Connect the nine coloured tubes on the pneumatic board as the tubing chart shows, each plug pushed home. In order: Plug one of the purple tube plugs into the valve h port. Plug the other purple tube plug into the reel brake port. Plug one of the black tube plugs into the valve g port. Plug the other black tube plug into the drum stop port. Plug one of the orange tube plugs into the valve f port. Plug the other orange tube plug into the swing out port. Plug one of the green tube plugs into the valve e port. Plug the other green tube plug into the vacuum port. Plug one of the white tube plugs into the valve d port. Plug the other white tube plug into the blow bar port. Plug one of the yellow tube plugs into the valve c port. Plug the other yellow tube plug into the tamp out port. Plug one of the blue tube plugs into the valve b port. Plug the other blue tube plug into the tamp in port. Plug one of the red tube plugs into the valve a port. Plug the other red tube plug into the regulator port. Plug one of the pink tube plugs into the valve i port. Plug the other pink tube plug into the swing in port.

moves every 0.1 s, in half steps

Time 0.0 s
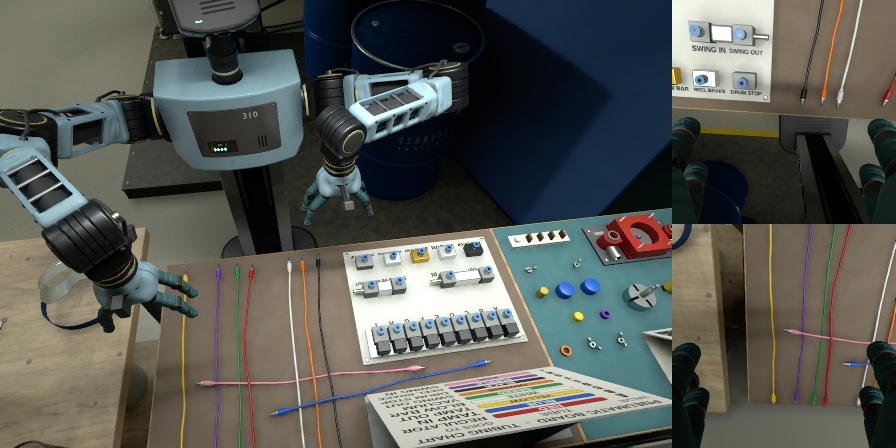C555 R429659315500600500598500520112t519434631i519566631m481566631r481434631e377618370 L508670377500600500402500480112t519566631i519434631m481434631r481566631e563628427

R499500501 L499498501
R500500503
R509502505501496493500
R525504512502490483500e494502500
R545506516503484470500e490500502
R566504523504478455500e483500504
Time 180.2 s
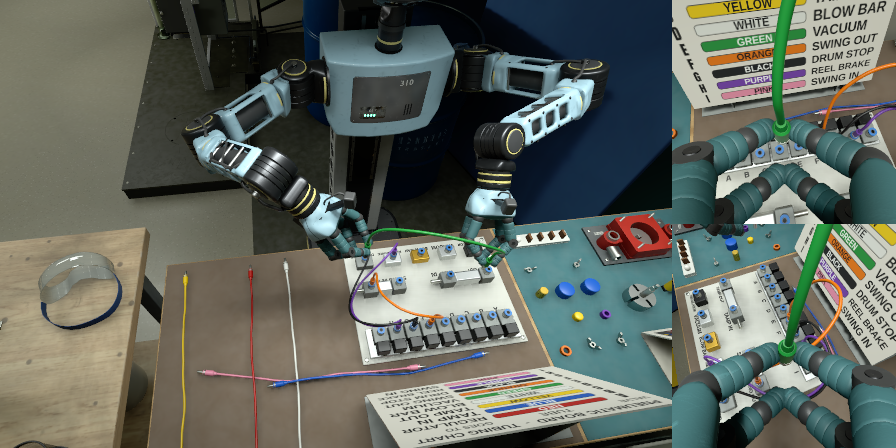C555 R517660347568571480472500404005t519491630i519512631m481505630r481496630e437654412 L579668345498573432400501504005t518509630i519488630m481496630r481505630e638630433

R509524514500550500500 L489616465
R509522514499548499500 L487614467
R509518511499540499500 L485606472e475544469
R507512510499530499500 L479596478499502499500e470536470
R505506507 L474580487
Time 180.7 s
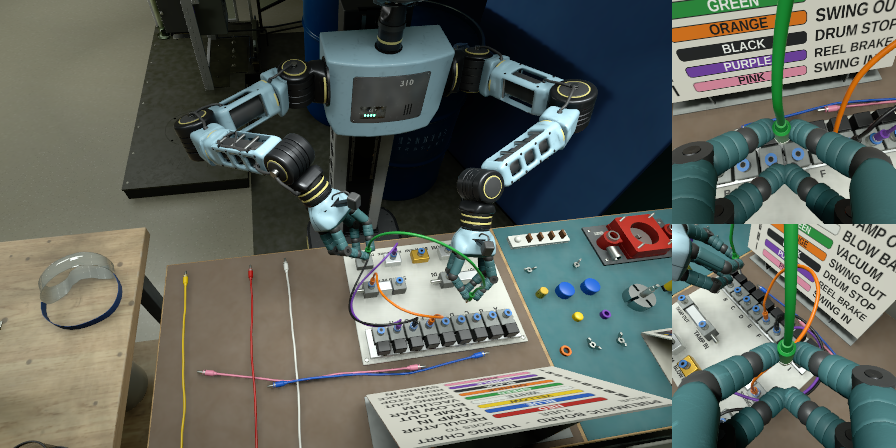C555 R518664348558571460444500417005t519491631i519512631m481505630r481496630e432654416 L576691338497573431400501505005t518509630i519488630m481496630r481505630e634640427

L469566493
L473550497
L480534501
L490518502
hold
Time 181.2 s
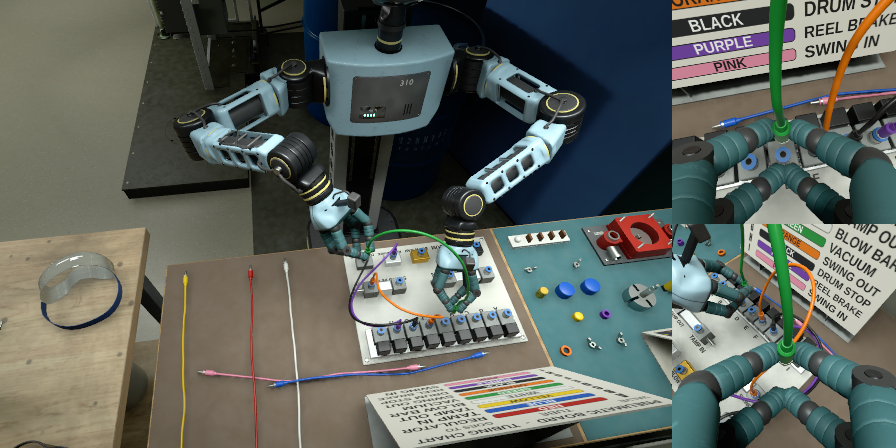C555 R518665348557570458441500419005t519491631i519512631m481505630r481496630e432654416 L571701337497572431400502506005t518509630i519488630m481496630r481505630e630644423

L500502503
hold
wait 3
L500500500
hold
hold
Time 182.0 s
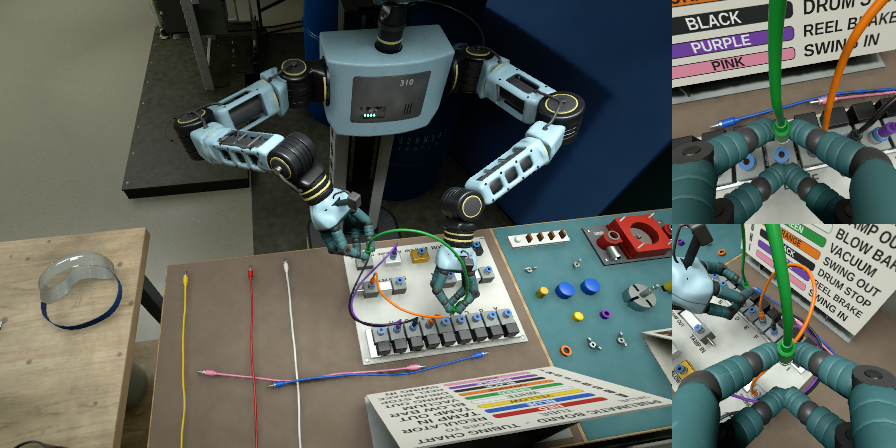C555 R518665348557570458441500419005t519491631i519512631m481505630r481496630e432654416 L571701337497572431400502506005t518509630i519488630m481496630r481505630e629644423

hold
hold
L503512506500500497500
L505528507500498494500
L505542507
L503546506
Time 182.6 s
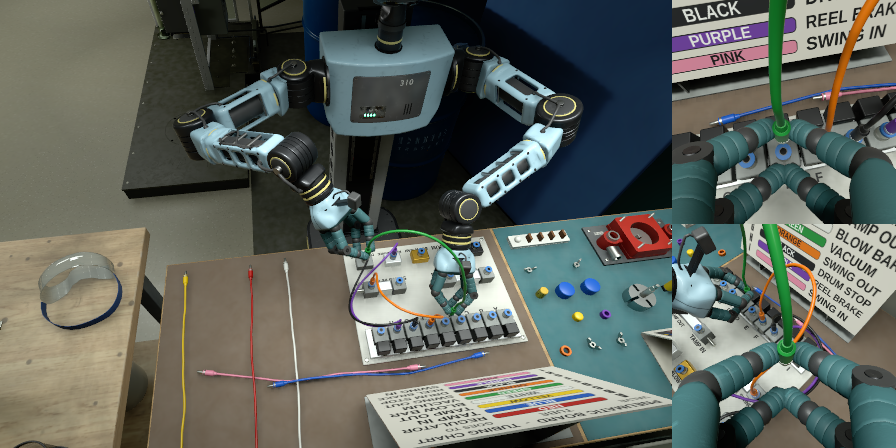C555 R518665348557570458441500419005t519491631i519512631m481505630r481496630e432654416 L571704337499572431400504506005t518509630i519488630m481496630r481505630e629645422

L502542504
L502538504
L502532504
L502526504
L503518503
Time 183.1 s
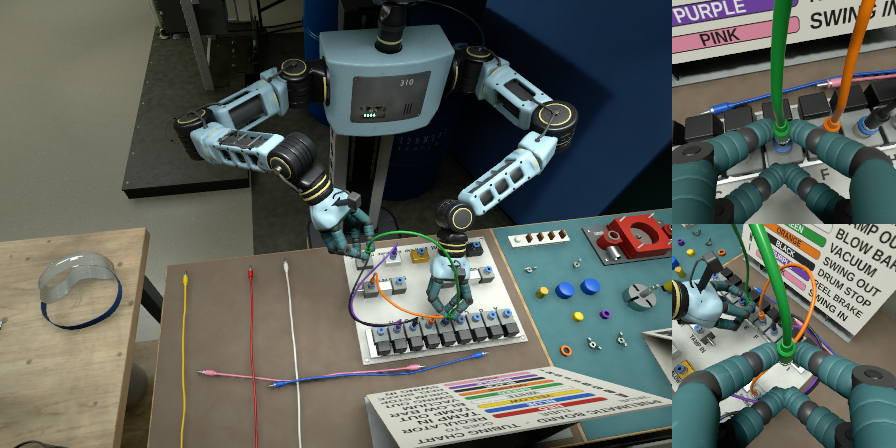C555 R518665348557570458441500419005t519491631i519512631m481505630r481496630e432654416 L571713337500572431400504505005t518509630i519488630m481496630r481505630e628649422

hold
hold
hold
L501502501
hold
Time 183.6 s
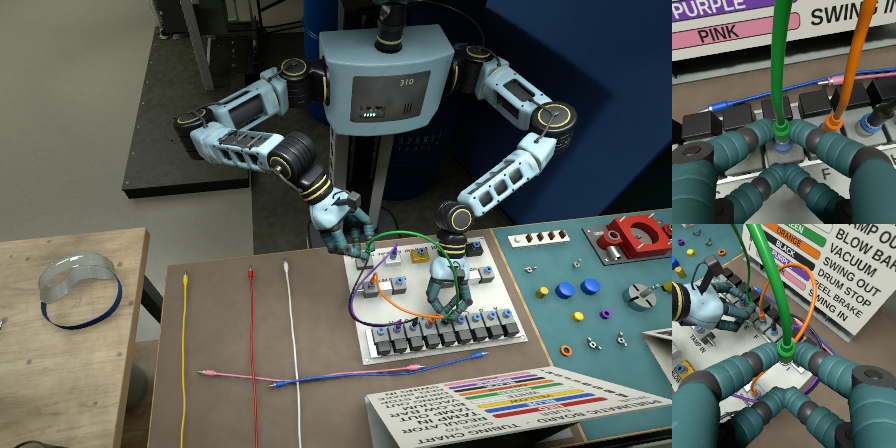C555 R518665349557570458441500419005t519491631i519512631m481505630r481496630e432654416 L571714338500572431400504505005t519509630i519488630m481496630r481505630e628650422

L501504501
L501508501
L501514501
L501518501
L501518501
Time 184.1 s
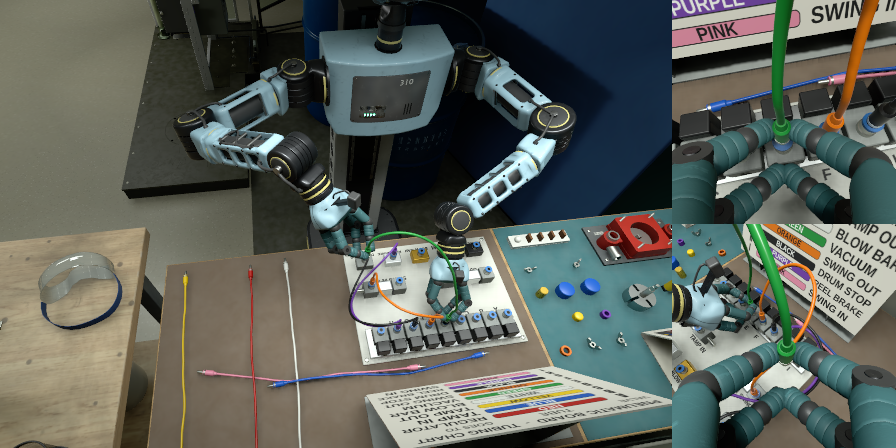C555 R518664349557570458441500419005t519491631i519512631m481505630r481496630e432654416 L571715337500572430400504505005t519509630i519488630m481496630r481505630e628651421

L501520501
L501524501
L501526501
L501528501
L501528501
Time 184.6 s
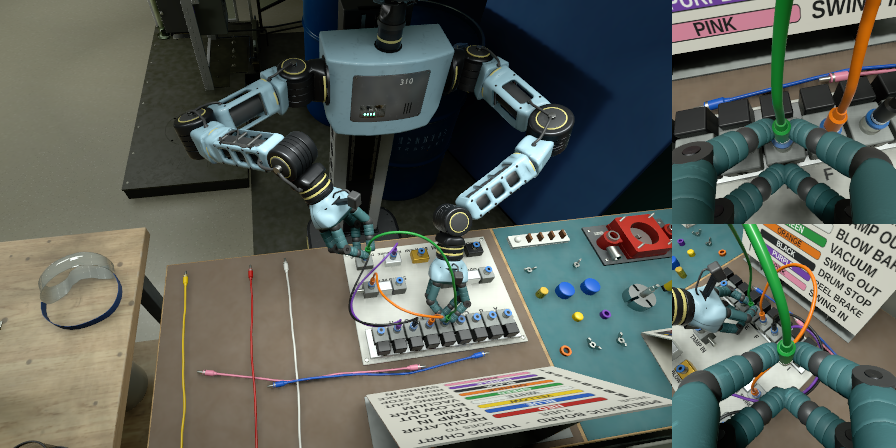C555 R518664349557570458441500419005t519491631i519512631m481505630r481496630e432654416 L571716337500571430400504505005t519509630i519488630m481496630r481505630e628652421

L501530501t500479488i500534478
L501532501
L501500499503500500500
hold
hold
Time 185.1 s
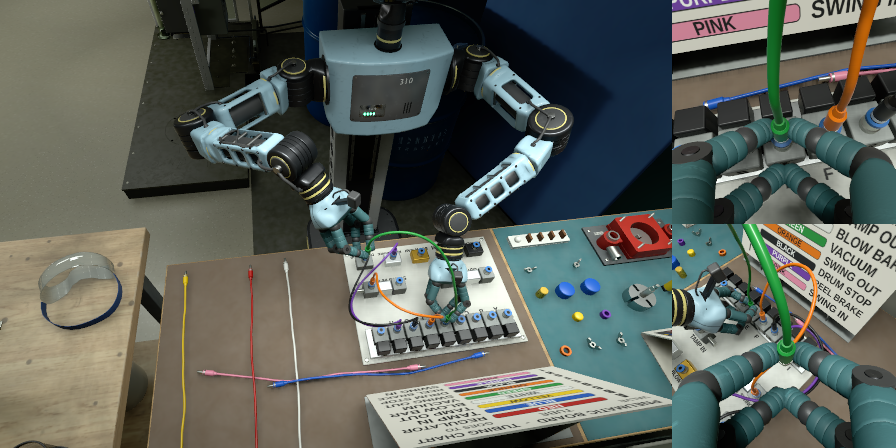C555 R518665349557570458441500419005t519491631i519512631m481505630r481496630e432654416 L571717337500571430400505505005t520508629i519487630m481496630r481505630e628652421

hold
hold
hold
L501500501503502500500
hold
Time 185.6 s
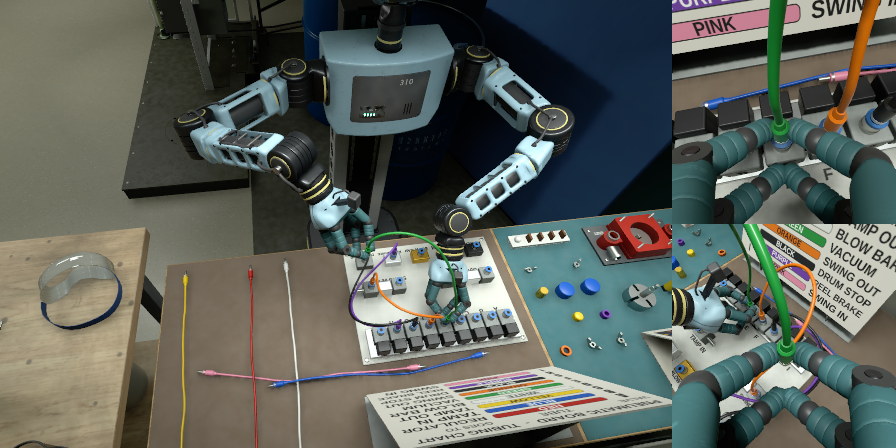C555 R518664349557570458441500419005t519491631i519512631m481505630r481496630e432654416 L571716337500571430400504505005t519508629i519487630m481496630r481505630e628652421

L501498501
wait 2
Lt499481489i500533479m500530478r500469477
Lt500491496i500518492m500516491r500484491
L501498501t500501500i500499500m500499500r500501500
Lt500502500i500498500m500498500r500502500
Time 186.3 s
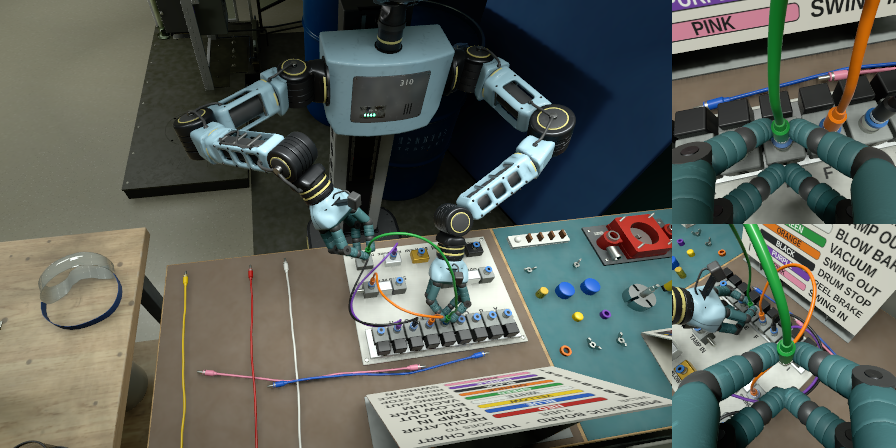C555 R518664348557570458441500419005t519491631i519512631m481505630r481496630e432654416 L571716338499572431400504506008t519510629i519485631m481494630r481507631e628652421

Lt500503500i500497500m500497500r500503500
hold
hold
Li500501500m500494500r500505500
Lt500501501m500493500r500506500
Lt500502501
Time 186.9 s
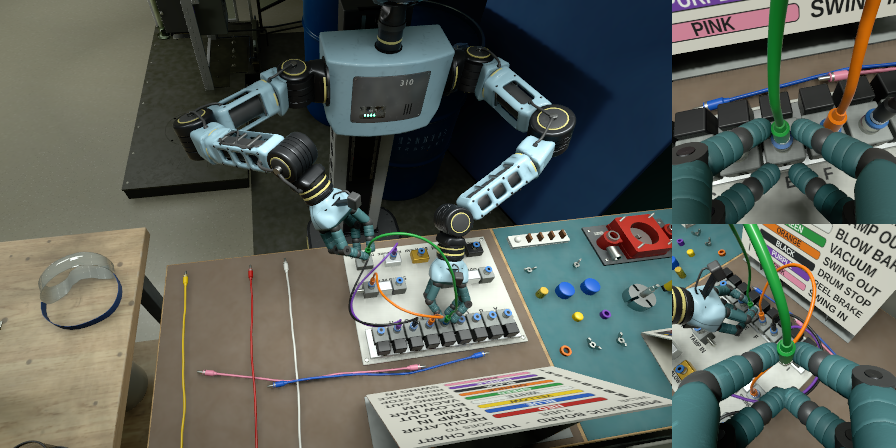C555 R518665348557570458441500419005t519491631i519512631m481505630r481496630e432654416 L571716337499572431400505506012t519513629i519484631m481488630r481512631e628652421

Lt500503501i500499500m500495500r500504500
L502496504t500503501m500497501
L500490511
L501478523
L503466535t499501500m500499500r500501500
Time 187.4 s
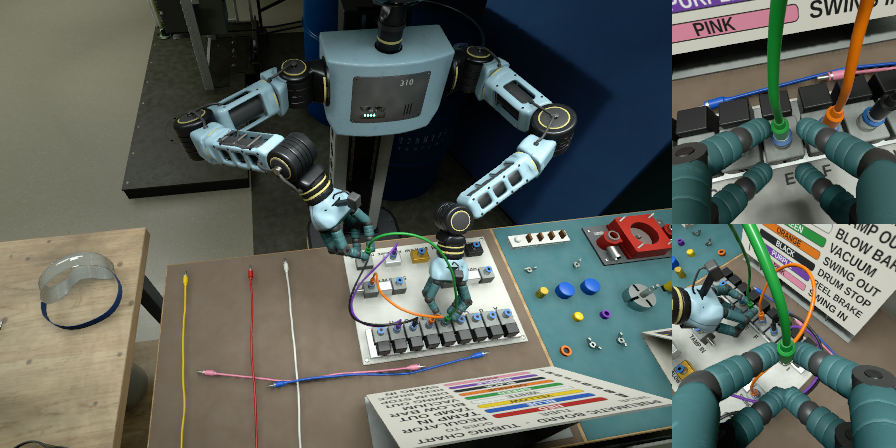C555 R518665348557570458441500419005t519491631i519512631m481505630r481496630e432654416 L571715339499572431400504506017t519516631i519483631m481484631r481516631e629651422

L504450549
L503438562
L502424575
L504414585
L503406592
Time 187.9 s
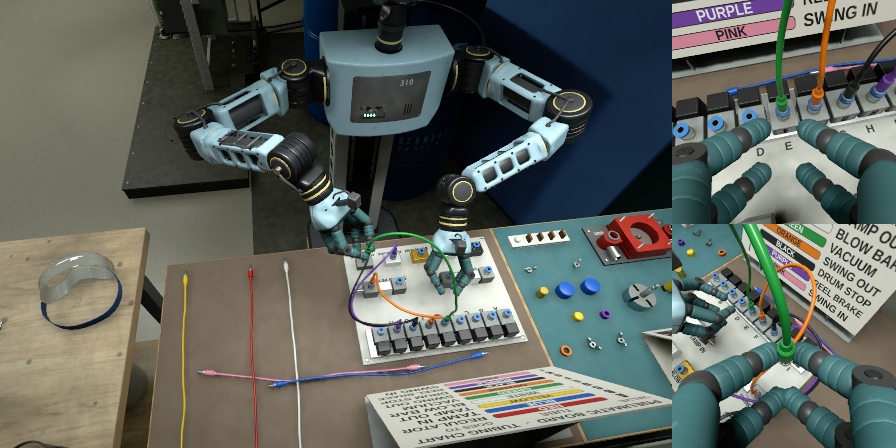C555 R518665348557570458441500419005t519491631i519512631m481505630r481496630e432654416 L571702351499572430400504506017t518517631i519483631m481483631r481517631e636644427

L503404595e533444538
R509500508 L504402593506498500500
R519500515499502501500 L502404589513498498500
R540500531499506501500 L503404579523498499500
R560500547499508501500 L503404571531500499500
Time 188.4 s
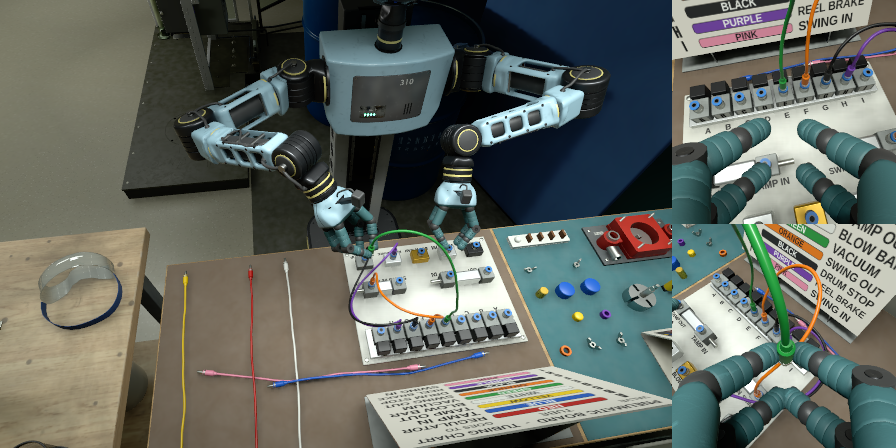C555 R521665350557571458441499420005t519491631i519512631m481505630r481496630e432653416 L571683368499575434400504506017t518517631i519483631m481483631r481517631e642633435

R585502564500510503500 L507402563540500498500
R604502579499512504500 L511402556542500498500
R617502588499514504500 L529410551541500500500
R623502594499516504500e585476440 L556424546538498500500
R624502595497516503500e602470439 L588442540534496501500
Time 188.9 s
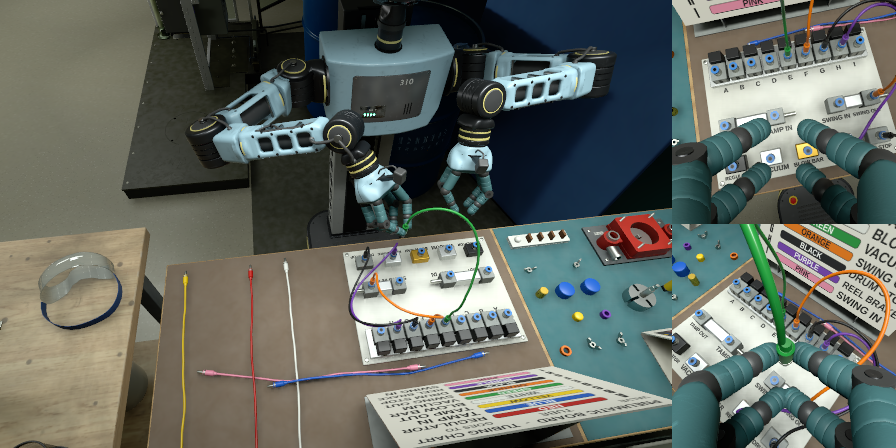C555 R540666365551572452434497425005t519491631i519512631m481505630r481496630e442651407 L575665379500589455400503506017t518517631i519483631m481483631r481517631e643626440

R626502596497516503500e615460443 L616458536530496500500
R624502595497514503500 L633468532526494502500
R624502595499514504500 L640472531524494500500
R616512587499514504500 L643474531524494500500
R605524575499512504500 L643474531524494500500e538516556
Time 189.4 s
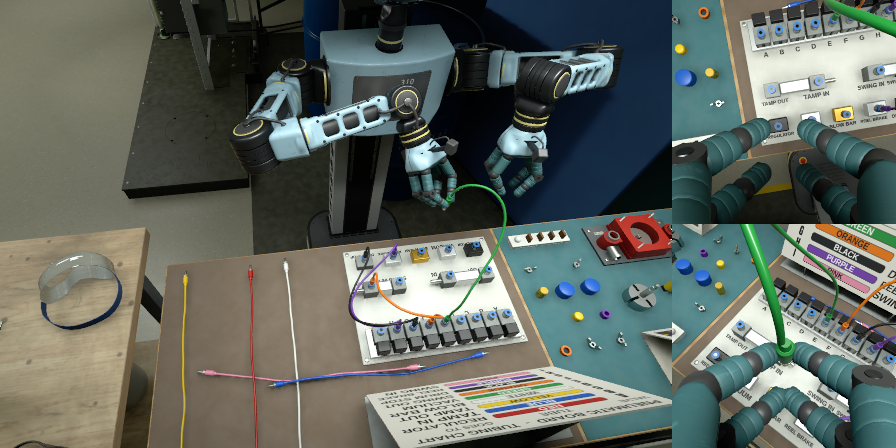C555 R565666383543573447426494433005t519491631i519512631m481505630r481496630e469643397 L600658386500596471400501503017t518517631i519483631m481483631r481517631e653630451

R586548557499510501500 L640476528524494500500
R565572538499506501500 L633476527524494500500
R543596518500504500500e552532496 L613480525520494499500
R526612502e531560496 L587484520515496498500
R514618494e515592495 L556488513510496498500e506508508
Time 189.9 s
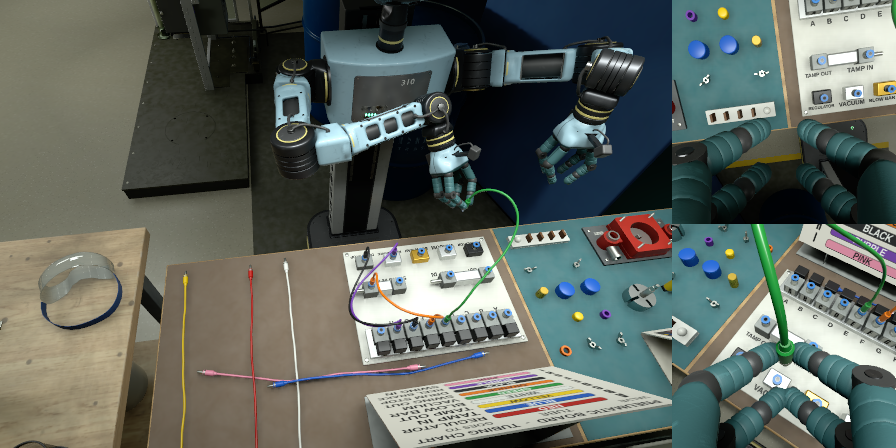C555 R579681390539573444423492437005t519491631i519512631m481505630r481496630e486647396 L626654392499599485400499499017t518517631i519483631m481483631r481517631e659633460

R507616490e506616500 L529492507507498498500e502500504
R504604493e505618507
R500588497e500602511
R499566501499500499500e499580513
R497546503e498558511
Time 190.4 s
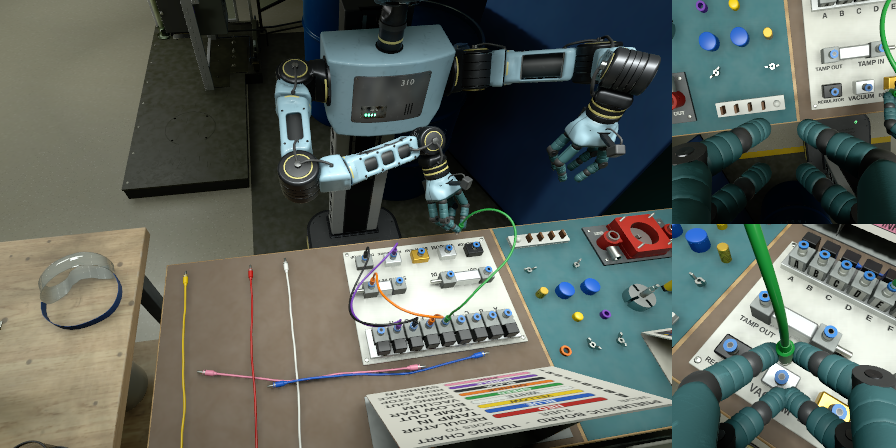C555 R581701389539573444423493437005t519491631i519512631m481505630r481496630e486667397 L630654392500599489400500498017t518517631i519483631m481483631r481517631e659633461

R497528500e498538509
R497514500
hold
hold
hold
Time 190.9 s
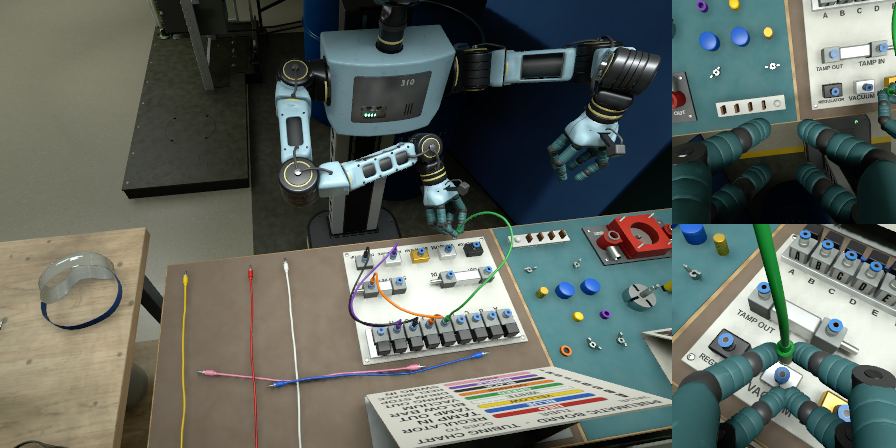C555 R580705388539573444423493437005t519491631i519512631m481505630r481496630e486672398 L630654392500599489400500498017t518517631i519483631m481483631r481517631e659633461

hold
hold
R496498502 L494498503
R494498500 L493498502
hold
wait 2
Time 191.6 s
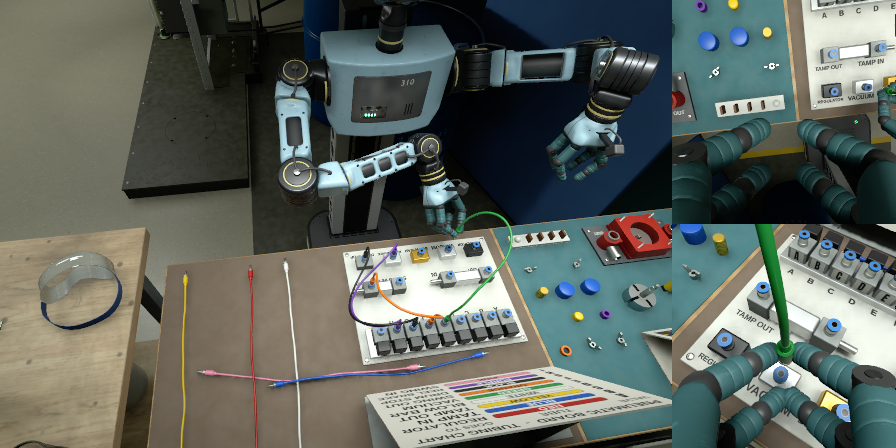C555 R580705388539573444423493437005t519491631i519512631m481505630r481496630e486672398 L629653392500599489400500498017t518517631i519483631m481483631r481517631e659633460

hold
R497516503503502494500e490528507
R496532504507502490500e482552516
R496546504507502490500e481570523
R496548502e484568526
R497544503501500496500e491558524
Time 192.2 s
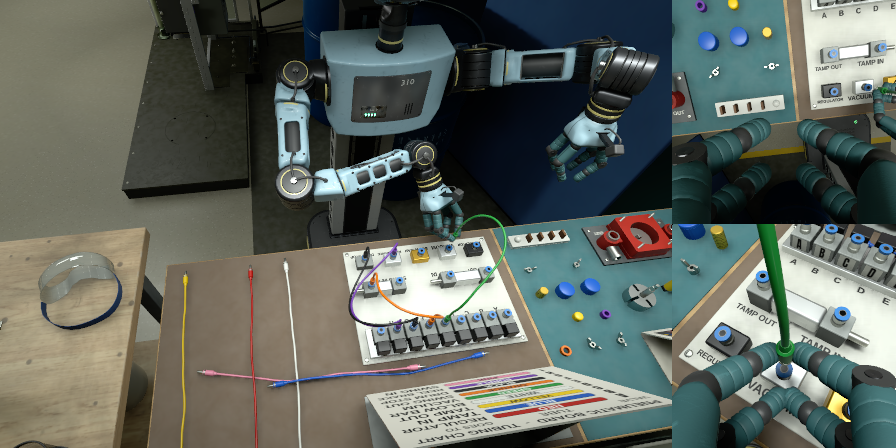C555 R580711389542573446422498438005t519491631i519512631m481505630r481496630e483681401 L629653392500599489400500498017t518517631i519483631m481483631r481517631e659633460

R497538503e494546521
R497532503e495538520
R497526503e497532519
R497518500
hold
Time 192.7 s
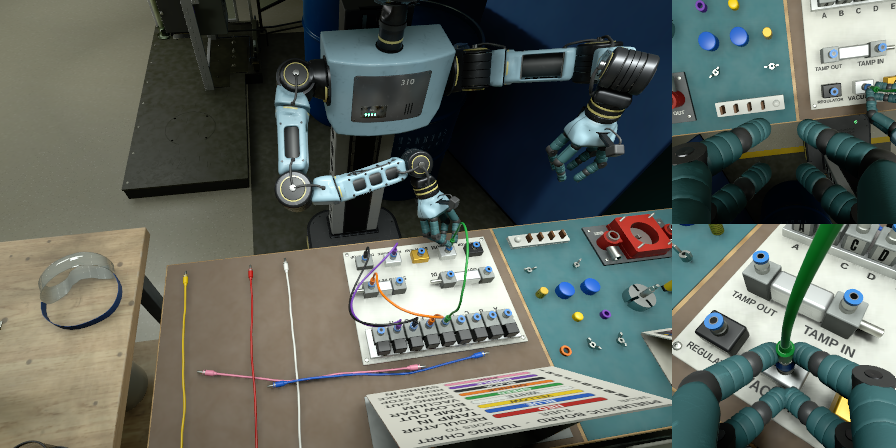C555 R580717389543572446422499437005t519490631i519512631m481505630r481496630e482689405 L629653392500599489400500498017t518517631i519483631m481483631r481517631e659633460

hold
hold
R499504501501500501500
R499506501504500504500
R499510501506500505500
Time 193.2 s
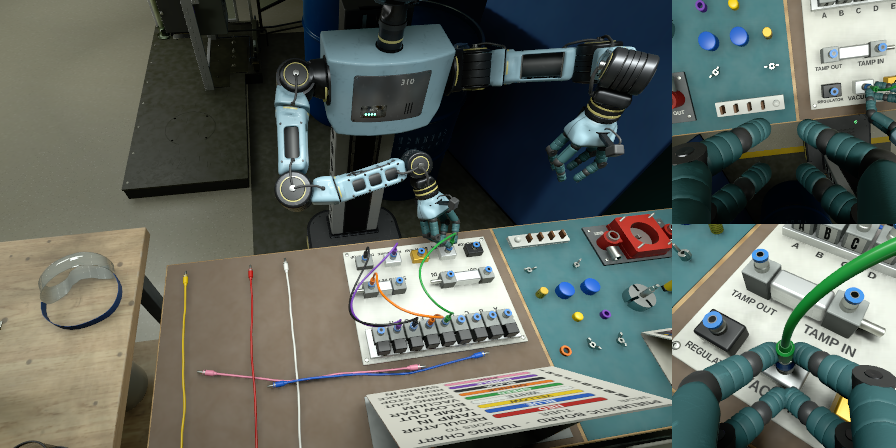C555 R580718389543573446422499438005t519490631i519512631m481505630r481496630e482689405 L629653392500599489400500498017t518517631i519483631m481483631r481517631e659633460

R499514501507500507500
R499514501
R497518503504500504500
R496522502 L499500501
R497524500
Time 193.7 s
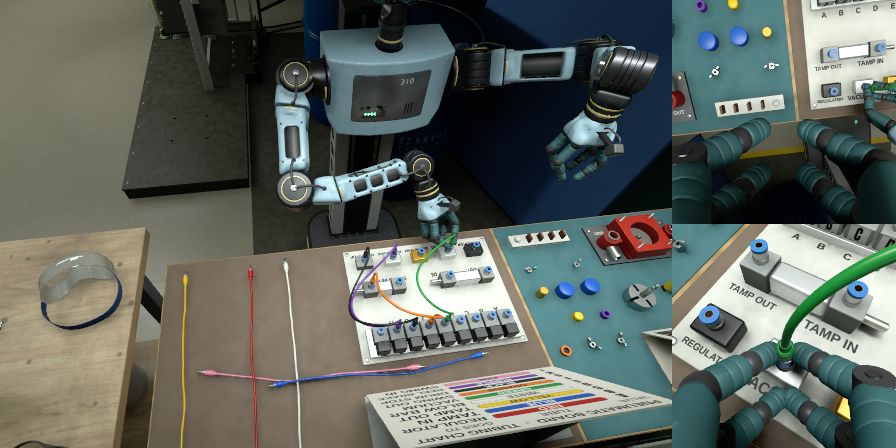C555 R580719389541575448422499438005t519491631i519511631m481505630r481496630e483689405 L629653393500599488400500498017t518517631i519483631m481483631r481517631e659633460

R499526501
R499526501t499525485i500464476
R499530501
R499500499501500501500
hold
